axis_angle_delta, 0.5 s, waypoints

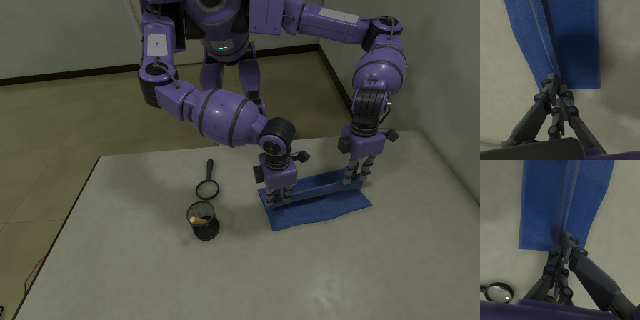R 725 155 78, -1 0 -100, 98 19 -1, 0. L 660 400 76, 14 3 -99, -97 -20 -15, 2. Camera 1144 109 702, -68 -8 -73, 1 99 -11

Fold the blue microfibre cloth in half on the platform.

right position: 3.4 0.6 -4.4; rotation: -0.30 -0.71 0.64 0.8; gripper: 0.2
left position: 3.6 0.6 -4.0; rotation: 0.36 -0.93 0.00 1.4; gripper: 0.5
